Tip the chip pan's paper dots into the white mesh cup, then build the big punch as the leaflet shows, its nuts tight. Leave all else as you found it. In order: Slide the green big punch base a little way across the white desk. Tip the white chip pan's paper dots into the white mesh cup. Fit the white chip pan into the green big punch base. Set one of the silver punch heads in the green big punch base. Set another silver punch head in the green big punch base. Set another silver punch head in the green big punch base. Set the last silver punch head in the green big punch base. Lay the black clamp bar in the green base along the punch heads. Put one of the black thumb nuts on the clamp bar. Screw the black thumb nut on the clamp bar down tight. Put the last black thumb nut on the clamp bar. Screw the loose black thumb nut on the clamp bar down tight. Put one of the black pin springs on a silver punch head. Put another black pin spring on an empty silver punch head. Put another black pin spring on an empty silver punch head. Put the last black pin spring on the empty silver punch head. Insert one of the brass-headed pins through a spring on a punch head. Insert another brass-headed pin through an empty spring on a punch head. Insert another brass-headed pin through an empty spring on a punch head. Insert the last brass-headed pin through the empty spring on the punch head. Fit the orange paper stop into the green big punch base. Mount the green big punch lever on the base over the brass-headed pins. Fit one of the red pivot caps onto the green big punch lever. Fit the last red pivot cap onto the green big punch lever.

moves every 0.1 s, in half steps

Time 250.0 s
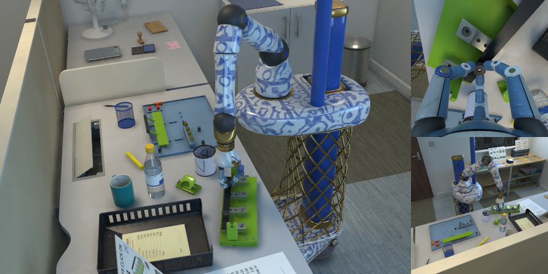C532 R503758579500600500401500511018t500483646i516507646m486509646e515623615

R503496500501586502500i480491489m515485490
R500498500500540500500
R500498500500510500500i477493488
hold
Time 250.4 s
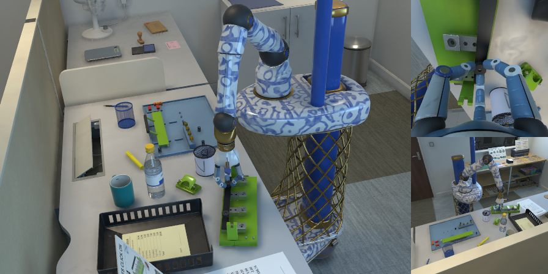C532 R504758580501600500413500549018t500483646i517506646m487510646e518623613

hold
R502498499500528500500i477494488m513484490e503498498
R500498497501574502500
R499498498501574502500
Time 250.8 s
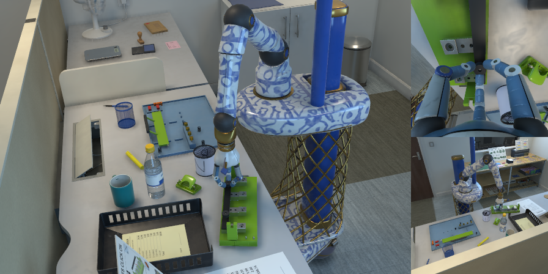C532 R504758580500600501427500568017t500483646i517506646m487508646e520623612

R499498498498540501500i476495488
hold
hold
R499498498500532500500
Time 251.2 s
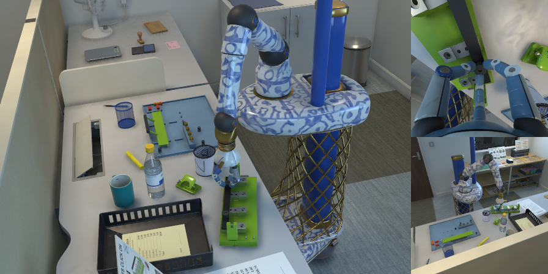C532 R504758579500600500439500579017t500483646i517506646m487508646e521622611

R497498500500558500500t501514493i475496488m513484490
R497498500500544500500
R498498501501518502500
R501498502t501515492i476500488m514482488
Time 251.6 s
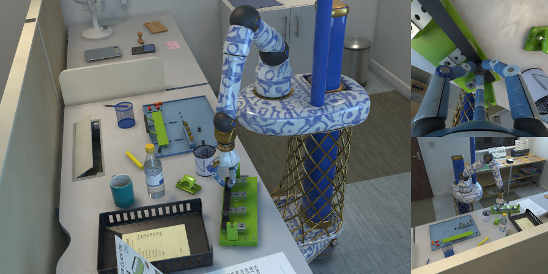C532 R503758579500600500463500593017t500483645i516504646m486510646e523623610

hold
R501498502500506500500t501514492i476501488m514481488
R501498502500536500500
R501498502500562500500t501514493i475502488m513480488
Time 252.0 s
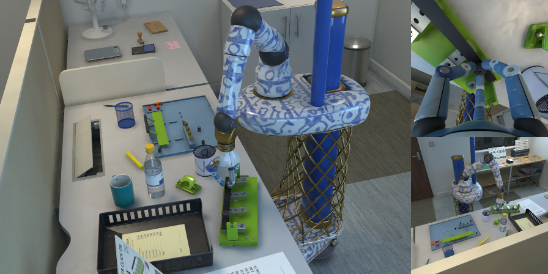C532 R503758579500600500473500596017t500484645i516504646m486510646e525623609

R503498500500550500500
Rt501514493i474505488m512477488
hold
hold
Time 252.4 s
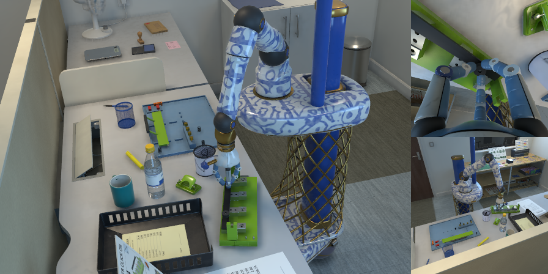C532 R503758579500600500494500600017t500484645i516503646m487512646e526623608

Rt501507497i486502495m507488495
Rt500499500i500499500m501500500
Ri501501500m499500500
Rt500499500i500502500m498500500
Rt500498500i500503500m497500500
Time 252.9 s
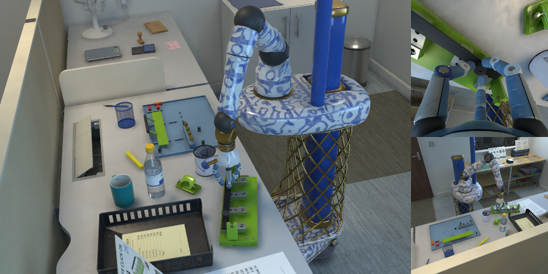C532 R504758579500600500494500600021t500482645i519503646m486513646e526623608

Rt500497500i501503500m497500500
Rt500493500i505507500m493501500
Rt500494501i505508500
Ri503508500m495500500
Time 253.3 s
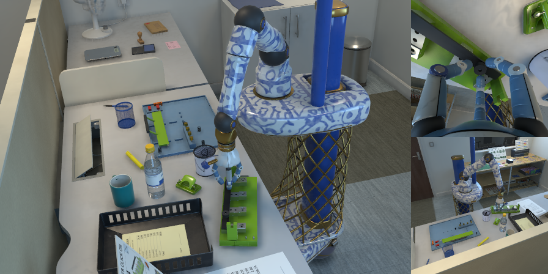C532 R504758579500600500494500600033t500476646i523510646m480514646e527623608

Rt500498501i500505500
R498496501i499502500m498499500
R500490500
R501478502
